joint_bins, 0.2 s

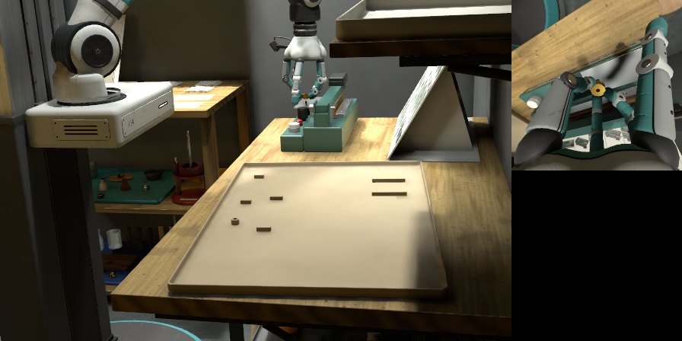R joints -48 34 91 1 57 36, 442 437 97, -3 -1 -100, 98 20 -3, 18, tips 0 -16 146, 98 -32 141, 11 15 145, -9 14 145, -88 -29 145. Torso joints 563. Base. Camera 762 -1355 438, -24 93 -29, 97 23 -6

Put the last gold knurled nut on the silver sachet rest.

129 130 129 131 125 126 6 128 128 128 128 128 128 128 128 128 128 128 128 128 128 128 128 128 128 128
